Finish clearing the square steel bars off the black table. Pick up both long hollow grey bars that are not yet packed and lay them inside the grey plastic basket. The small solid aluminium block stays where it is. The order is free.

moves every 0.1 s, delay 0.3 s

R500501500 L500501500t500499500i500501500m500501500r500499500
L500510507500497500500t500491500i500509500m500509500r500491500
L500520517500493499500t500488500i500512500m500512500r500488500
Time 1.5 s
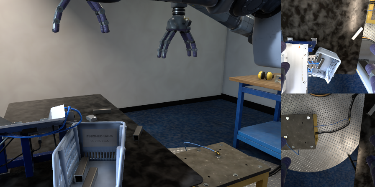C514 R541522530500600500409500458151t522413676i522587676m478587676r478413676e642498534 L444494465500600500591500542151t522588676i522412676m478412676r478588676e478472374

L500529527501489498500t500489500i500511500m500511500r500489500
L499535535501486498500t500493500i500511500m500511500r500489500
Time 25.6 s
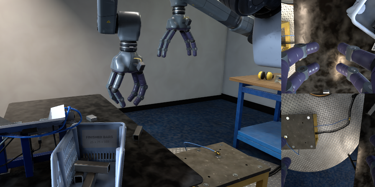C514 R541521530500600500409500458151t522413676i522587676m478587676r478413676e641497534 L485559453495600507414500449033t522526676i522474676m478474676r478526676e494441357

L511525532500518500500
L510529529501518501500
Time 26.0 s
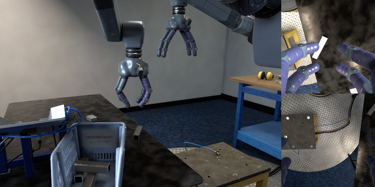C514 R541521530500600500409500458151t522413676i522587676m478587676r478413676e641497534 L490565469498600508403500475033t522526676i522474676m478474676r478526676e482460366

L504535511500516500500
L502529505500512500500
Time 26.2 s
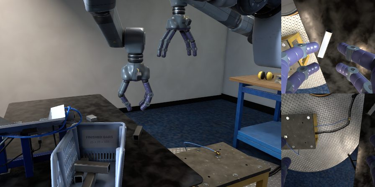C514 R541521530500600500409500458151t522413676i522587676m478587676r478413676e641497534 L492571476499600509401500489033t522526676i522474676m478474676r478526676e479471371

L501518501501506501500
L500508500501502501500
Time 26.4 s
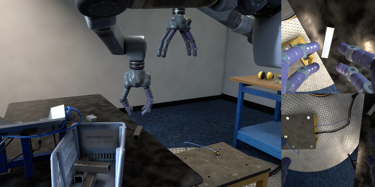C514 R541521530500600500409500458151t522413676i522587676m478587676r478413676e641497534 L494578480500600509400500503033t522526676i522474676m478474676r478526676e478480375

hold
hold
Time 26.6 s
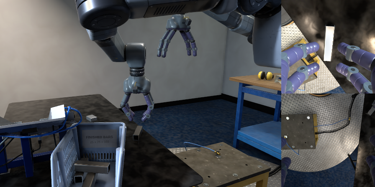C514 R541521530500600500409500458151t522413676i522587676m478587676r478413676e641497534 L494585481502600508401501512033t522526676i522474676m478474676r478526676e477485377

L501514498500501500500t500504500i500496500m500496500r500505500
L501526497500502500500t500506500i500494500m500494500r500506500
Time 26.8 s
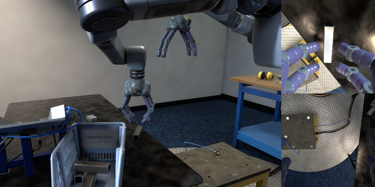C514 R541521530500600500409500458151t522413676i522587676m478587676r478413676e641497534 L494586482501600509401500514033t522526676i522474676m478474676r478526676e477486377

L500531498
L500529500r500503500
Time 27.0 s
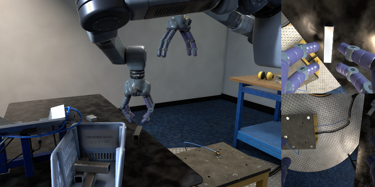C514 R541521530500600500409500458151t522413676i522587676m478587676r478413676e641497534 L494586481501600509401500514033t522526676i522474676m478474676r478526676e477486377

L500524499
L501518500
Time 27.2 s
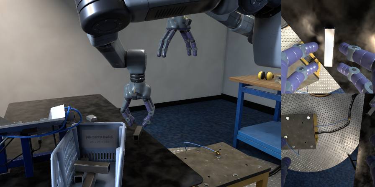C514 R541521530500600500409500458151t522413676i522587676m478587676r478413676e641497534 L495591481501600509401500516040t522530676i522471676m478470676r478529676e478488377

L500510500
hold
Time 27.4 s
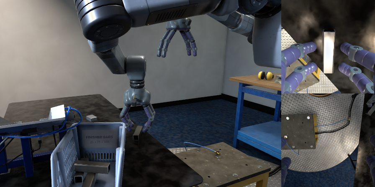C514 R541521530500600500409500458151t522413676i522587676m478587676r478413676e641497534 L494597481501600509401500516045t522532676i522468676m478468676r478532676e478491378

hold
L501503500t500496500i500505500m500504500r500496500
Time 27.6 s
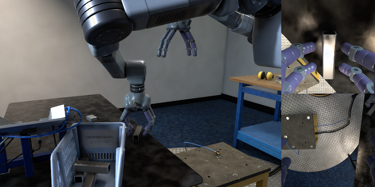C514 R541521530500600500409500458151t522413676i522587676m478587676r478413676e641497534 L494600481502600509401500516045t522532676i522468676m478468676r478532676e478493379

Lt500488500i500512500m500511500r500488500
Lt500488500i500512500m500511500
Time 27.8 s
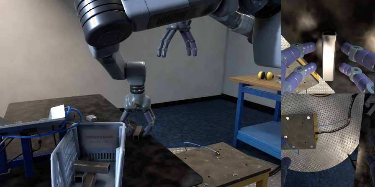C514 R541521530500600500409500458151t522413676i522587676m478587676r478413676e641497534 L494601481501600509401500516045t522532676i522468676m478468676r478532676e478493379

Lt500493500i500506500m500511500r500489500
Lt500495498i500509497m500508497r500492497
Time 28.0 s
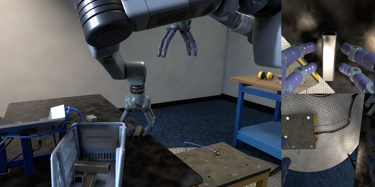C514 R541521530500600500409500458151t522413676i522587676m478587676r478413676e641497534 L495601481501600509401500516040t522530676i522470676m478470676r478530676e478493379

Lt500485494i500524490m500521491r500478491
Lt500476489i500535482m500532484r500467483
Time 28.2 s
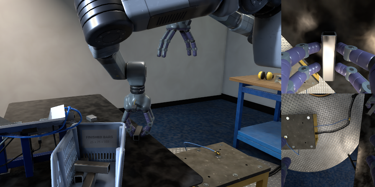C514 R541521530500600500409500458151t522413676i522587676m478587676r478413676e641497534 L495601481501600509401500516024t522521676i522478676m478477676r478522676e478493379

L500502500i500533483
Li500532485m500530486r500469485
